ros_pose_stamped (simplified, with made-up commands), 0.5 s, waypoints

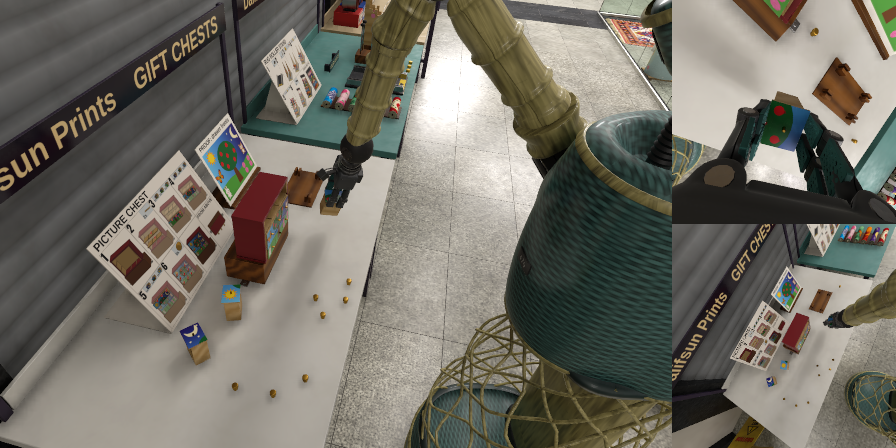R 586 -427 156, 20 -30 -93, 9 -94 33, 44. Base. Camera 621 647 987, -3 -75 -66, -100 0 5
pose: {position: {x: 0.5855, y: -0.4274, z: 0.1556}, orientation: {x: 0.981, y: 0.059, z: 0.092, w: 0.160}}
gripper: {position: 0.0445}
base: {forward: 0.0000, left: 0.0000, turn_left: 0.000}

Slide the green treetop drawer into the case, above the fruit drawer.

pose: {position: {x: 0.5988, y: -0.3421, z: 0.1786}, orientation: {x: 0.887, y: 0.247, z: 0.200, w: 0.335}}
gripper: {position: 0.0351}
base: {forward: -0.0001, left: 0.0000, turn_left: 0.000}
